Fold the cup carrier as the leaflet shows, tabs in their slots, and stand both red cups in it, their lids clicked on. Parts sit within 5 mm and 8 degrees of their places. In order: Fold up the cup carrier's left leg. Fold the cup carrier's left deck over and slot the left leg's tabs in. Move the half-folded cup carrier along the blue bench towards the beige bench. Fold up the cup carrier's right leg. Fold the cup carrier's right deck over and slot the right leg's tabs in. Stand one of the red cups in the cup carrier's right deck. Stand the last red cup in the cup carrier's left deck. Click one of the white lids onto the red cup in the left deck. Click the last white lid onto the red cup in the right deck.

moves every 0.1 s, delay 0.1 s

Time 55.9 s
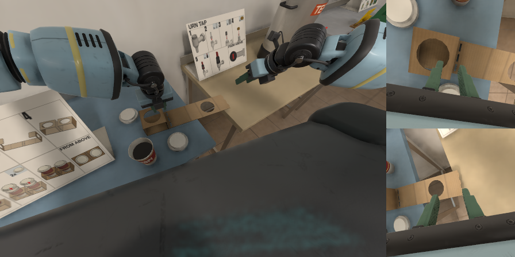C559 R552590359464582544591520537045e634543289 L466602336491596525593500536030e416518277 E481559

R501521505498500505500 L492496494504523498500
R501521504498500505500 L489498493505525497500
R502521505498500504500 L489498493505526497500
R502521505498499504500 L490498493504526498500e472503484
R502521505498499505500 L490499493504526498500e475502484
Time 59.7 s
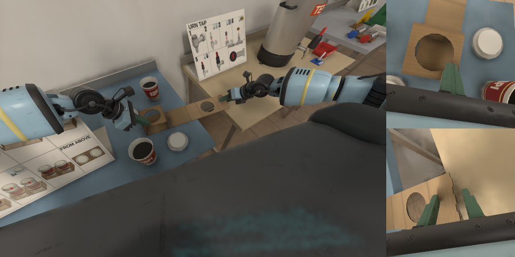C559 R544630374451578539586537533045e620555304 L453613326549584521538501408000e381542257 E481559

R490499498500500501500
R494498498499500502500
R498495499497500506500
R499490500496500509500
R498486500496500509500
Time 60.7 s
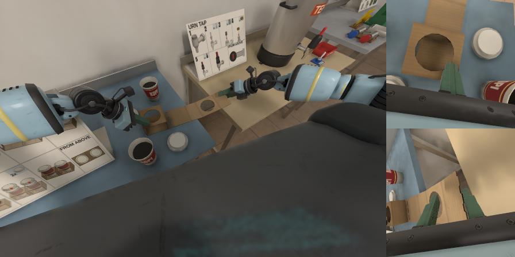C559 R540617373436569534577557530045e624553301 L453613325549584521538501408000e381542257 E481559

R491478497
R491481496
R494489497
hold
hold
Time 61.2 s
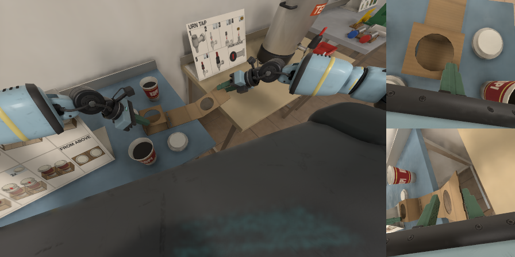C559 R536607371436569534577557530045e625551300 L453613326549584521538501408000e382542257 E481559

R500501501
hold
hold
R500501501
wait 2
R499501501500500500460
R499501501500500500460
R499501500499500500463
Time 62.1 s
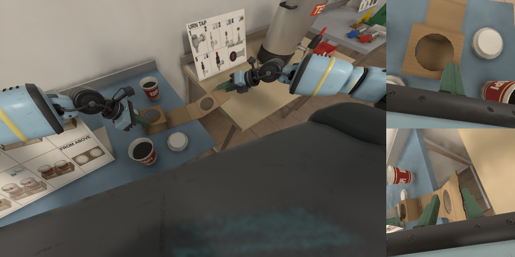C559 R536608371436569534577557530030e624551300 L453613326549584521538501408000e381542257 E481559

hold
hold
hold
R501501502501500499500
R501502501502500495500
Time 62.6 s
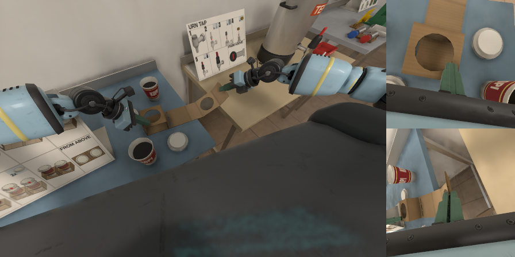C559 R536608371435569533576558530003e624551300 L453613326549584521538501408000e382542257 E481559

R500504500504500490500e496493505
R498506500506500485500
R496507500508500481500
R495509499509500480500
R494510499508500480500
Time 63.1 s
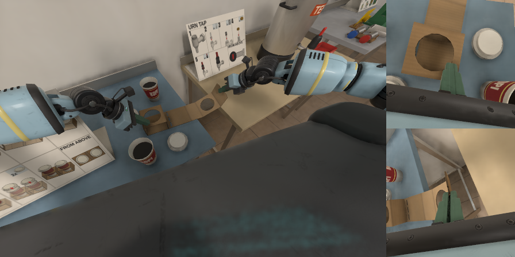C559 R535611370455579541588533534003e620549305 L453613326549584521538501408000e382542257 E481559

R494511499508500480500
R493510499508500480500e477500518
R492507499508499480500
R492504499508499480500
R493504498508500481500
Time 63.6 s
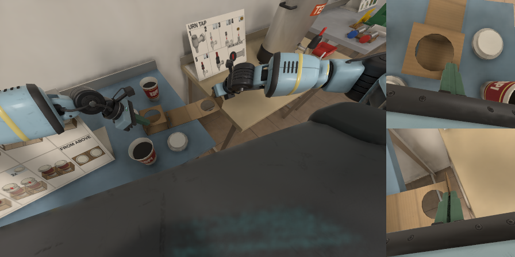C559 R531615369488583554593491536003e606550315 L453613326549584522538501408000e382542257 E481559

R493504498508500481500
R493505499508500480500e464502517
R493506499508500480500e461501516
R493507499508500480500
R494504499508500481500
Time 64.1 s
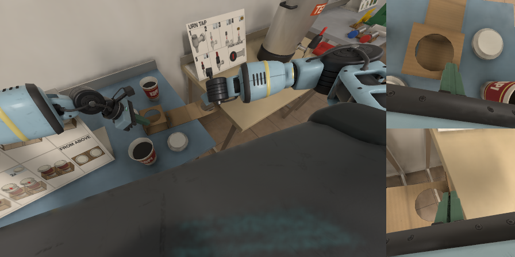C559 R527617367518573566581451532003e587551323 L453613326549584522538501408000e382542257 E481559

R495494498505500488500
R494482498
R488471497
R481466494499500501500
R473467491
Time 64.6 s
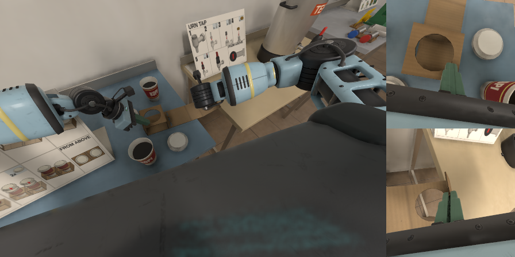C559 R522608365528566570573438529002e579547326 L453613326549584522538501408000e381542256 E481559

R468472488500501501500e473485505
R462481486e463481504
R459490485e458484502
R457499485499500502500e456487500
R459508485e458495498
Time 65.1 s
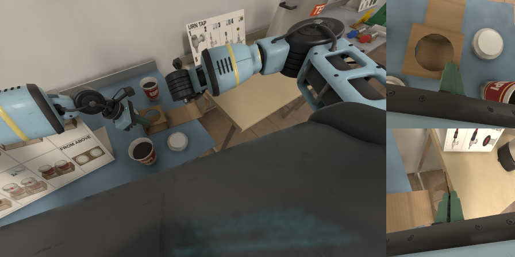C559 R504596358529566569574439528003e559539327 L453613326549584522538501408000e381542257 E481559

R466511488
R478512494
R503502504497500508500
R526491513495500513500
R539490518494500515500 L499508498498500501500
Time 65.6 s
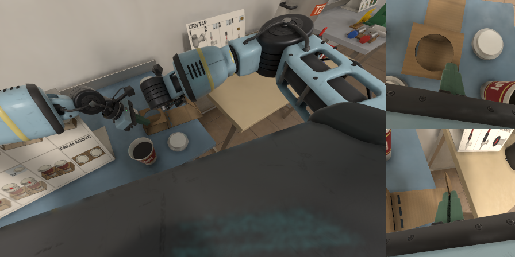C559 R495597355524570567578445530003e560538327 L454613326550584522538501408000e382542257 E481559

R541495518494500515500
R541502517494501515500
R538506516495501513500
R523505510497501508500
R507501504
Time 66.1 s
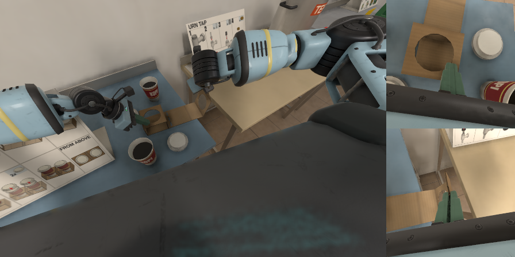C559 R516596363503580560589470535002e590540323 L453613325549584521538501408000e381542256 E481559

hold
R499500501501501499500
hold
hold
R500501501500500500538
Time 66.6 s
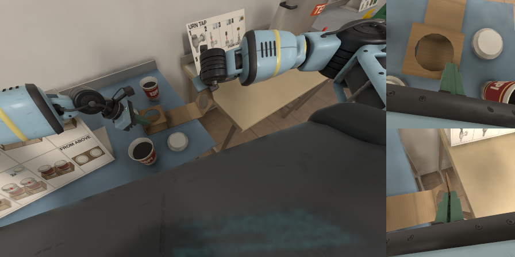C559 R517596363503580560589471535002e590540323 L453613326549584521538501408000e381542256 E481559

hold
hold
hold
hold
hold
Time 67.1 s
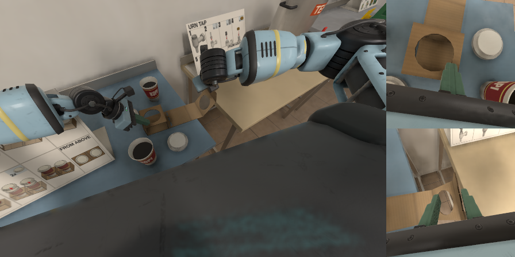C559 R517596363503580560589471535040e590540323 L453613326550584521538501408000e381542256 E481559

R499498501
R496487500
R494476501499500502500
R503477505496500510500
R515484509492500519500
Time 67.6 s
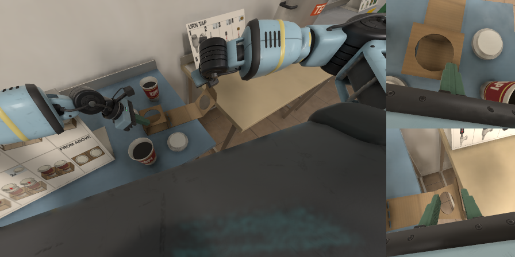C559 R516588364498582558591478535040e594537322 L453613326550584521538501408000e382542257 E481559

R523493512490499524500
R524501512489499526500
R522507510489500526500
R519510509489500525500
R516514507489499525500
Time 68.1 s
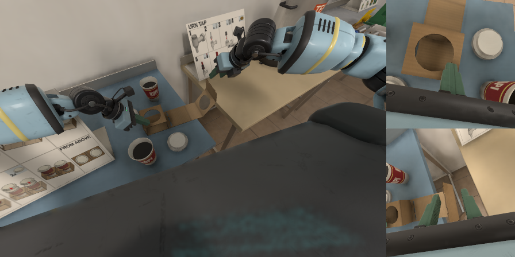C559 R528589369457580541589529535040e618543307 L453613326550584521538501408000e381542256 E481559

R514516506489500525500
R511514505491500521500
R508510504494500515500
R504506502497500508500
hold
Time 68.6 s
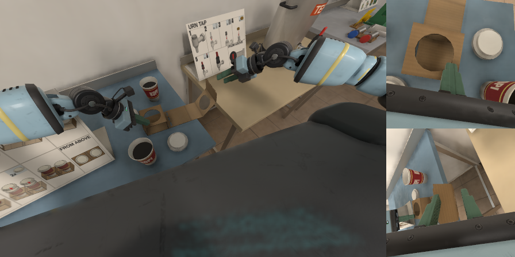C559 R534594372432566532573561529040e625548300 L453613326549584521538501408000e381542256 E481559

hold
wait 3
R499500500
hold
hold
hold
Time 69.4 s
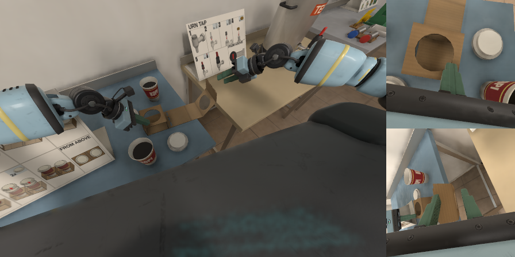C559 R534594371432566532573561530040e625548300 L453613326550584521538501408000e381542256 E481559

R497513499
R494525497
R487530494499500501500e493507506
R480526492
R473512489499500503500
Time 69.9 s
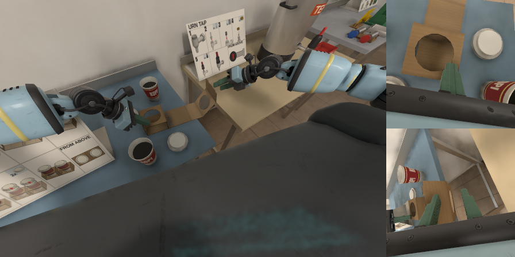C559 R528606369432566531573562529040e622552303 L453613326549584521538501408000e381542256 E481559

R469497487498500506500
R467492486497500507500
R465495486497500507500
R465500486497500507500e486504511
R466505486497499506500
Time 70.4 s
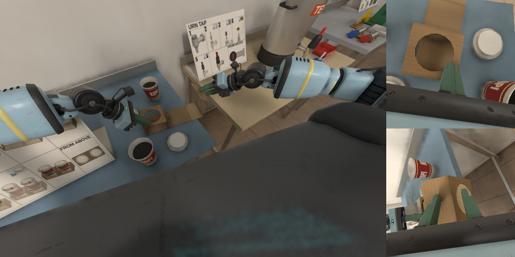C559 R510604362424558529565572526040e616554308 L453613326550584521538501408000e381542257 E481559

R468510487498499504500
R470514488
R475514490
R483511494
R492507498e494504503
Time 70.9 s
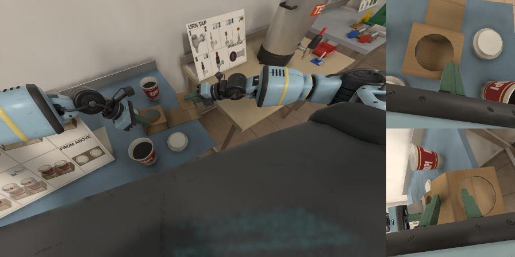C559 R495611356422556527562574525041e607561312 L453613326550584521538501408000e382542257 E481559

Re498500502
hold
R500500500
hold
hold
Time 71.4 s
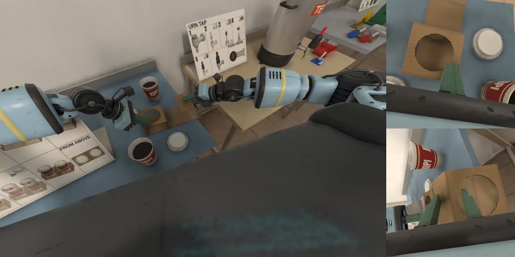C559 R495611355422556527562574525041e607561312 L453613325550584521538501408000e381542256 E481559

R499501501500500500472
hold
hold
hold
hold
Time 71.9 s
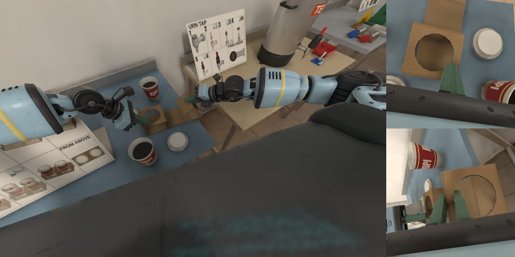C559 R495611355422556527562574525016e607561312 L453613325549584521538501408000e381542256 E481559

R496500499502501496500
R492500498503501492496
R487500496505500488500
R483499494506500485500e476497513
R480500493507501484500e469496516
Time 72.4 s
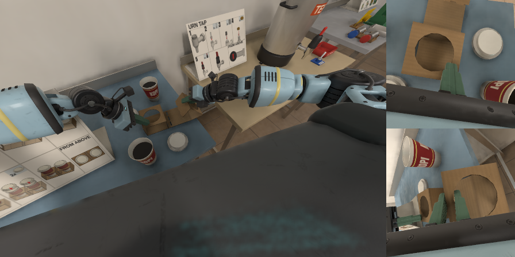C559 R490611354433567532574560530016e600561316 L453613325549585521538501408000e381542256 E481559

R478501492507501484500
R477504492507500483500
R477506493507500483500
R480508493507501484500
R483508494507501484500
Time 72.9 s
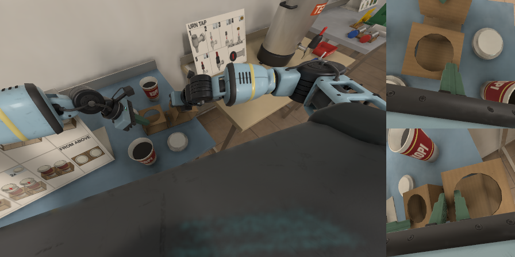C559 R479614349456580541589530536016e579560323 L453613325549584521538501408000e381542256 E481559

R486508496507500483500e458492507
R487507497507500484500
R490505497505501487500
R493504498504501490500
R496502499502501494500
